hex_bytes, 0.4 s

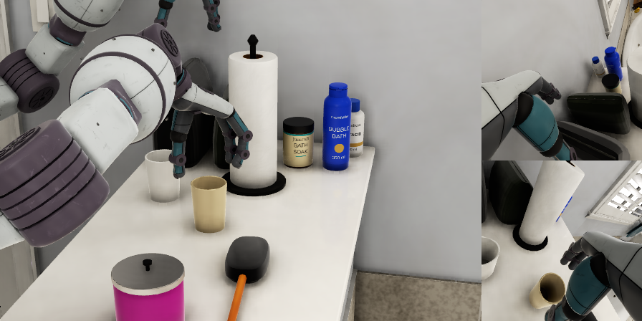R -68 552 1368, 0 100 0, 85 0 53, 92, tips 21 2 154, 30 114 155, 6 114 155. L -123 389 1754, 0 100 0, -85 0 -53, 119, tips 21 13 152, 30 -130 154, 6 -130 154. Camera 687, 0 37 93, 100 1 0

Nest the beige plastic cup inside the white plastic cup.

81D80DA128008008005028008387FF8007B18008007A8800800800800800800800000800800800800800800800800800
